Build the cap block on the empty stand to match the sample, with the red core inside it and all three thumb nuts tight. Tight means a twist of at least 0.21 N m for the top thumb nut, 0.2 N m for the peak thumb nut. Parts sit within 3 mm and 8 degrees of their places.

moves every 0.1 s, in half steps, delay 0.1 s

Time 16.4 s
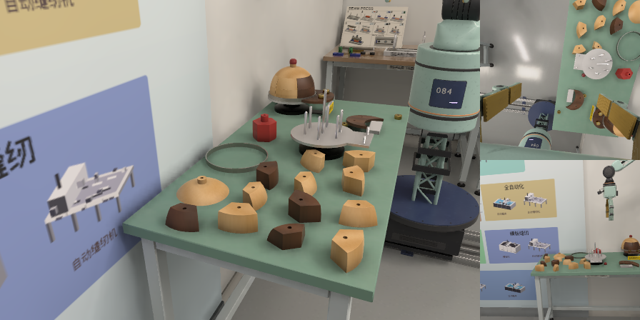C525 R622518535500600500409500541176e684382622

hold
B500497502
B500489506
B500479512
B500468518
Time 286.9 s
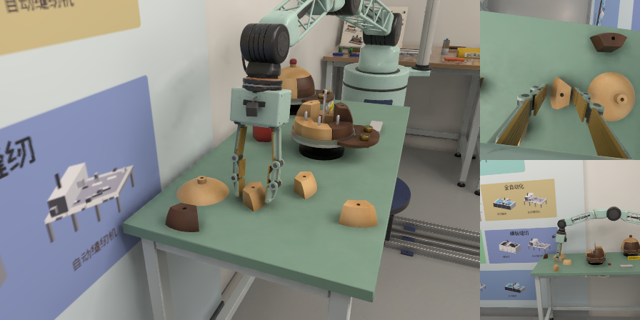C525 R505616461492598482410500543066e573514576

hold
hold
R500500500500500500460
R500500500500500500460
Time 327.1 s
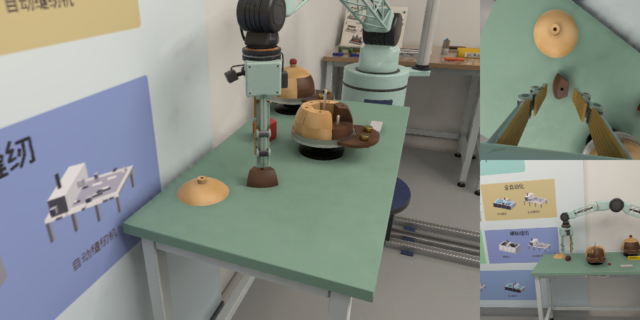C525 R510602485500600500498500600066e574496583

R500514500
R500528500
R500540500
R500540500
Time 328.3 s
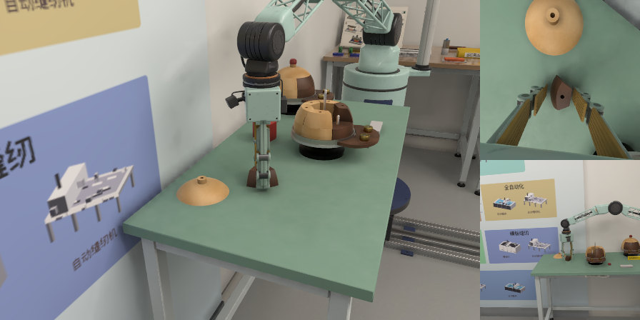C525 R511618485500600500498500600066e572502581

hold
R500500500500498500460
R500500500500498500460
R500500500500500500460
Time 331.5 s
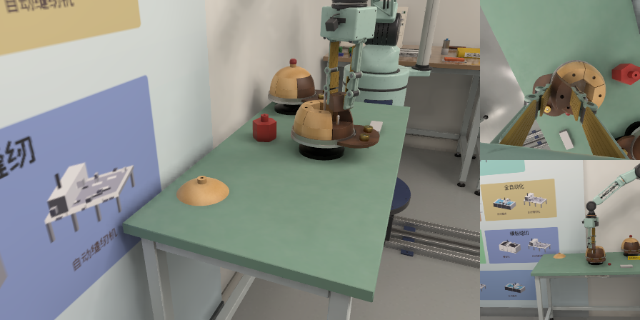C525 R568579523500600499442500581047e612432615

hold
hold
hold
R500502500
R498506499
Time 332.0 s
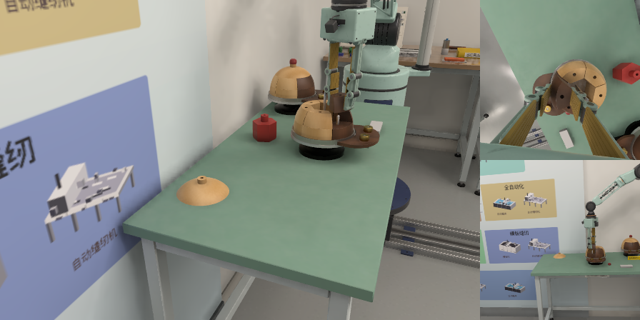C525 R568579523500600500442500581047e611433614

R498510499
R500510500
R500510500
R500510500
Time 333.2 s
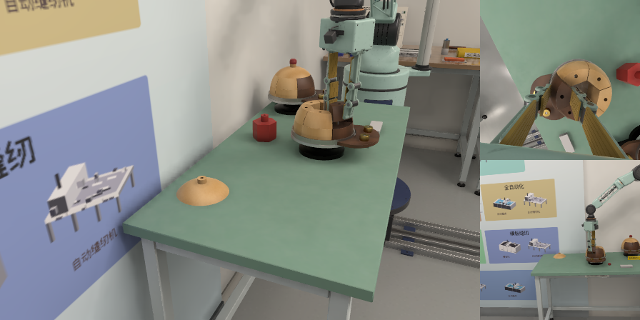C525 R568586523500600500442500581047e610436612

R500510500
R500510500
R500510500
R500510500
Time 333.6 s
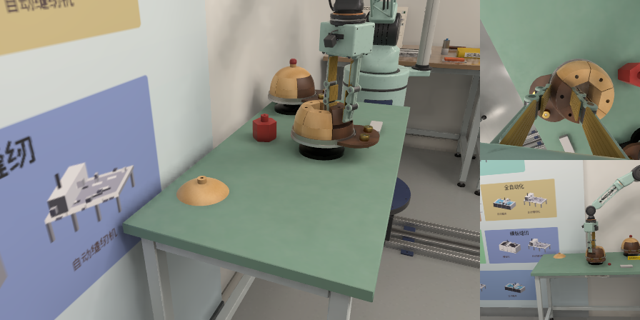C525 R568589523500600500442500581047e609437611

R500510500
R500510500
hold
hold
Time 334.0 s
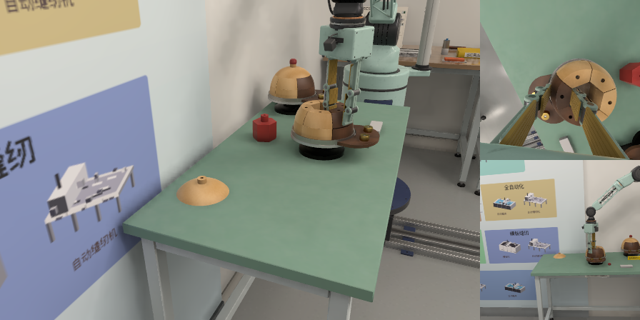C525 R568591523500600500442500581047e609438610

hold
hold
R500500500500500500510
R500500500500500500507
hold
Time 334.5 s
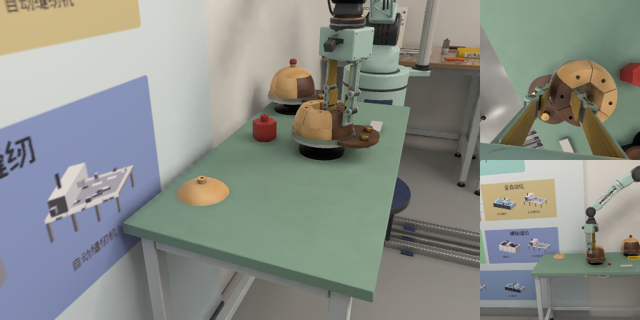C525 R568591523500600500442500581047e609438610

hold
R500492500
R500476500
R500448500
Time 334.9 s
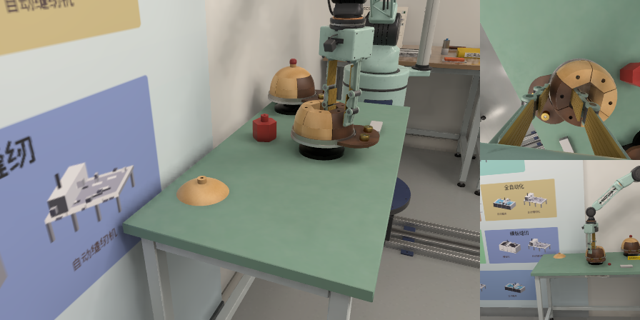C525 R568591523500600500442500581054e609437610

R499420502
R495402506500498500490
R485400511
R470418525501496498500
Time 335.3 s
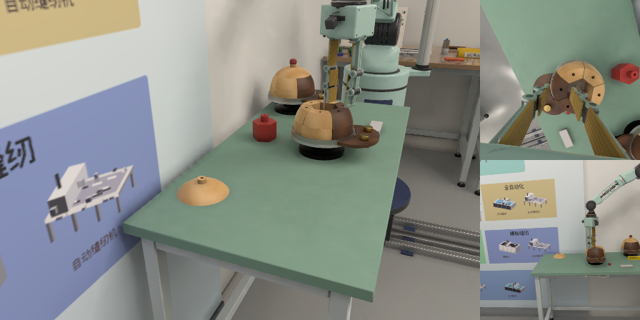C525 R568574523500600499441501581054e612431617

R451448537501494498500
R434482551503492500500
R423514560503490500500
R421534563503490500500
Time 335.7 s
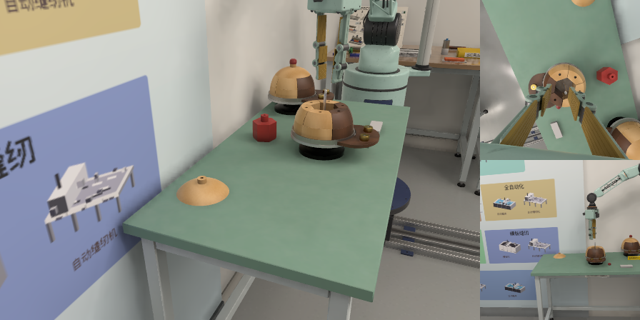C525 R558562531500600499437501578044e609426625

R421542563502490501500
R423548560502490501500
R425552559502490501500
R427556559502490501500
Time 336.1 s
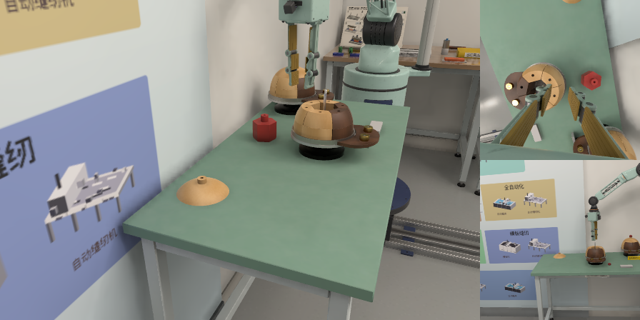C525 R541571545501600499431501573044e599428629

R427556559502490504500
R430554556502490504500
R435556552500492503500
R446550543500494503500
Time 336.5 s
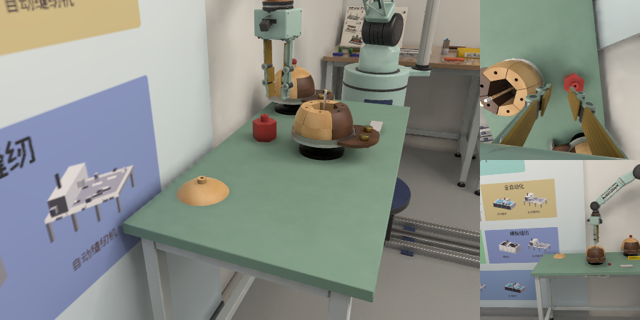C525 R525583557502600500426501567044e588432631

R465538528502496504500
R485522511
hold
hold
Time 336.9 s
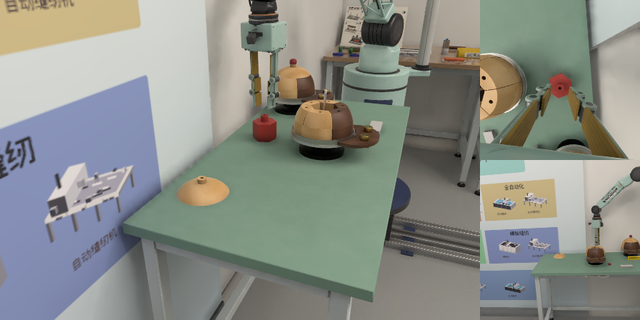C525 R517592564501600500424501564044e581436632

hold
R500500500
R500504500
R501514498
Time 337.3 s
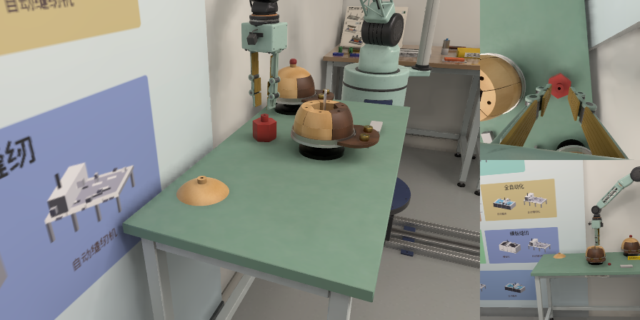C525 R517592564500600500424500565044e582435632

R501526496500498500500
R501536496
R501538498
R500532500
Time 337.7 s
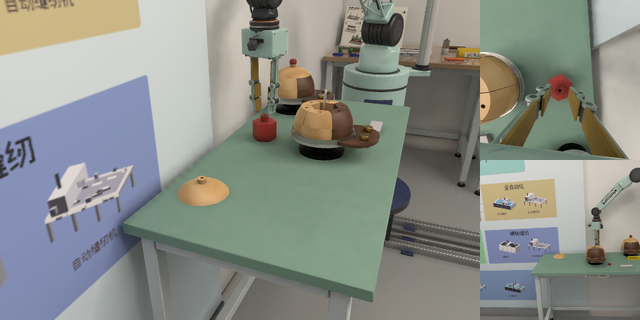C525 R517597564500600500423500564044e580438630

R500522500
R500512500
R500506500
hold
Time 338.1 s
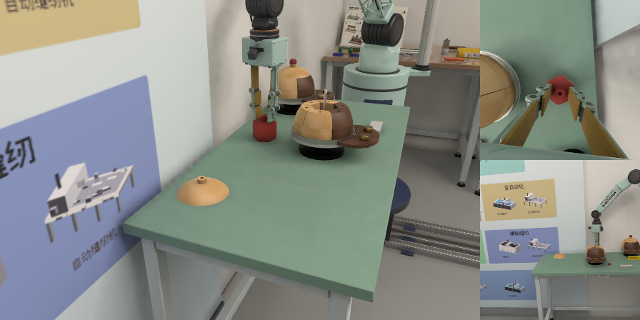C525 R517602564500600500423500564044e578440628

hold
R500500500500500500460
R500500500500500500460
R500500500500500500460
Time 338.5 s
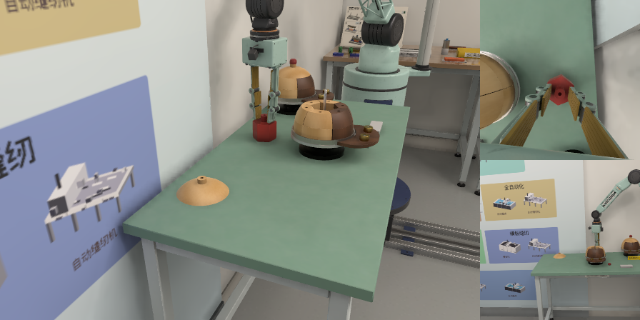C525 R517603564500600500423500564042e578440628

R500498500500500500470
hold
hold
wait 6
R504480498
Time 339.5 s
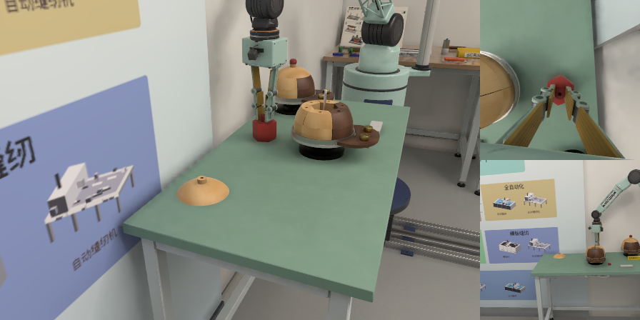C525 R517603564500600500423500564025e578440628

R507458495500502500500
R519428487500504500500
R533410478500506500500
R543398472500506500500
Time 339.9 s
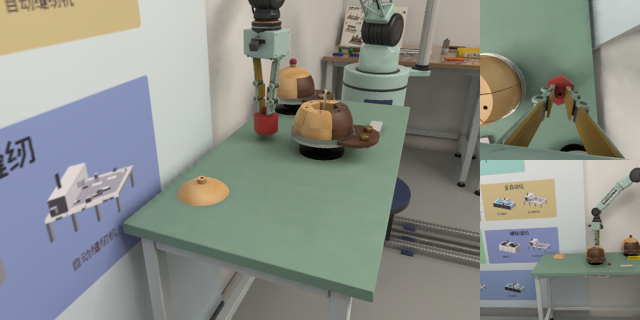C525 R519594562500600500424500565025e582436630

R549398468501508498500
R554402465503508497500
R554402462501508498500
R560408459500510497500
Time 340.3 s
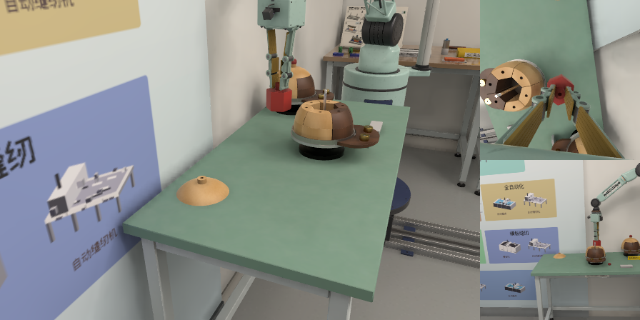C525 R529571555499600500428499570025e595427634

R565414456500512497500
R573426450500512497500
R580438448500512497500
R579468447500512497500
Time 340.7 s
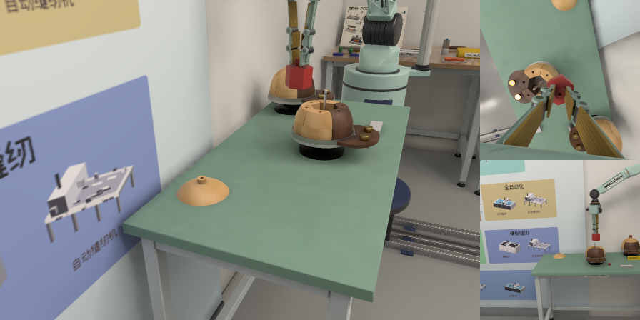C525 R544552546499600500435499576025e606422635

R572494451500512497500
R549516466498508499500
R526520483498504499500
R510512495
